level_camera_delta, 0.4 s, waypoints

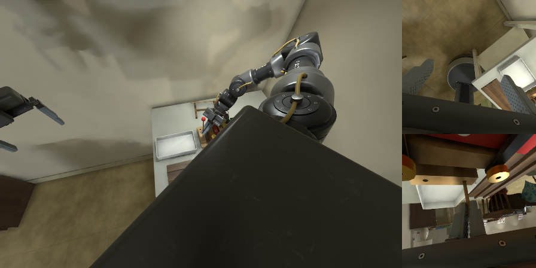R 15 593 390, -56 64 -53, 69 0 -72, 5. L -473 322 209, 0 100 0, 66 0 75, 110. Base. Head -49 57. Camera 695, 0 84 54, 100 0 0

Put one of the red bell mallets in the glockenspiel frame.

R500503499500500500499 B500500500 E501500
